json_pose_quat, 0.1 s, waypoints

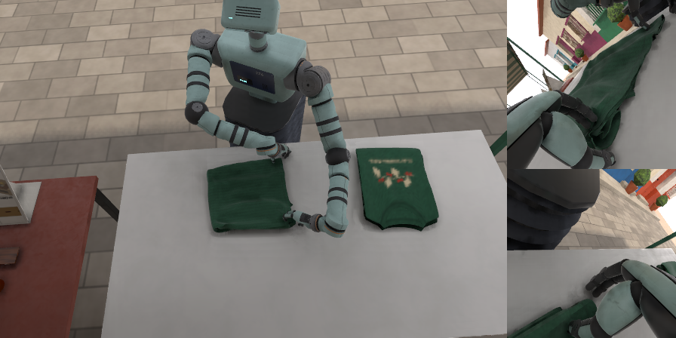R 260 188 15, 9 -5 -100, -87 49 -10, 44, tips 12 11 104, 18 67 106, 3 68 105. L 503 355 21, 2 -31 -95, -5 95 -31, 44, tips 13 -11 104, 18 -68 105, 3 -68 105. Base. Camera 989 464 1284, -43 -24 -87, -43 90 -4
{"right": {"position": [0.260, 0.188, 0.015], "rotation": [0.025, -0.503, 0.863, -0.043], "gripper": 0.044, "thumb": [0.012, 0.011, 0.104], "index": [0.018, 0.067, 0.106], "middle": [0.003, 0.068, 0.105]}, "left": {"position": [0.503, 0.355, 0.021], "rotation": [0.004, -0.024, 0.987, -0.157], "gripper": 0.044, "thumb": [0.013, -0.011, 0.104], "index": [0.018, -0.068, 0.105], "middle": [0.003, -0.068, 0.105]}, "base": [0.000, 0.000, 0.000]}

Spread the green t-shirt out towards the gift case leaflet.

{"right": {"position": [0.260, 0.187, 0.015], "gripper": 0.039, "thumb": [0.012, 0.016, 0.104], "index": [0.018, 0.063, 0.106], "middle": [0.003, 0.064, 0.105]}, "left": {"position": [0.504, 0.355, 0.020], "gripper": 0.039, "thumb": [0.013, -0.016, 0.104], "index": [0.018, -0.064, 0.105], "middle": [0.003, -0.064, 0.105]}}
